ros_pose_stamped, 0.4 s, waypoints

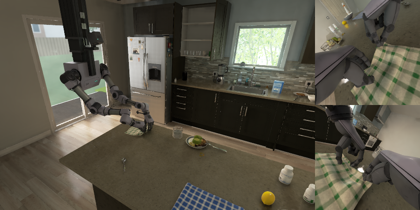R 652 -51 48, 19 28 -94, 83 47 30, 0, tips 14 41 125, 20 48 125, 5 50 126, -12 43 55, -28 40 51. L 650 39 19, -6 -10 -99, -84 54 0, 31, tips 15 -23 124, 23 -70 125, 5 -70 125, -11 -40 66, -27 -38 59. Base. Camera 1274 -1276 852, -34 86 -37, 93 37 0
right_pose: {position: {x: 0.6525, y: -0.0515, z: 0.0479}, orientation: {x: 0.485, y: 0.858, z: 0.168, w: 0.014}}
right_gripper: {position: 0.0000}
right_thumb: {thumb_x: 0.0139, thumb_y: 0.0411, thumb_z: 0.1251}
right_index: {index_x: 0.0204, index_y: 0.0475, index_z: 0.1247}
right_middle: {middle_x: 0.0050, middle_y: 0.0498, middle_z: 0.1263}
right_ring: {ring_x: -0.0118, ring_y: 0.0426, ring_z: 0.0555}
right_little: {little_x: -0.0277, little_y: 0.0400, little_z: 0.0509}
left_pose: {position: {x: 0.6496, y: 0.0392, z: 0.0192}, orientation: {x: 0.477, y: -0.877, z: 0.027, w: 0.051}}
left_gripper: {position: 0.0315}
left_thumb: {thumb_x: 0.0152, thumb_y: -0.0233, thumb_z: 0.1240}
left_index: {index_x: 0.0225, index_y: -0.0695, index_z: 0.1249}
left_middle: {middle_x: 0.0050, middle_y: -0.0701, middle_z: 0.1251}
left_ring: {ring_x: -0.0113, ring_y: -0.0399, ring_z: 0.0661}
left_little: {little_x: -0.0271, little_y: -0.0377, little_z: 0.0592}
base: {forward: 0.0000, left: 0.0000, turn_left: 0.000}

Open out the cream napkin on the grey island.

right_thumb: {thumb_x: 0.0189, thumb_y: 0.0732, thumb_z: 0.1093}
right_index: {index_x: 0.0195, index_y: 0.0330, index_z: 0.1179}
right_middle: {middle_x: 0.0050, middle_y: 0.0332, middle_z: 0.1165}
right_ring: {ring_x: -0.0116, ring_y: 0.0427, ring_z: 0.0554}
right_little: {little_x: -0.0275, little_y: 0.0401, little_z: 0.0508}
left_pose: {position: {x: 0.6483, y: 0.0519, z: 0.0176}, orientation: {x: 0.478, y: -0.877, z: 0.013, w: 0.049}}
left_thumb: {thumb_x: 0.0152, thumb_y: -0.0228, thumb_z: 0.1240}
left_index: {index_x: 0.0226, index_y: -0.0696, index_z: 0.1249}
left_ring: {ring_x: -0.0115, ring_y: -0.0399, ring_z: 0.0656}
left_little: {little_x: -0.0274, little_y: -0.0378, little_z: 0.0587}
base: {forward: 0.0000, left: 0.0001, turn_left: 0.000}
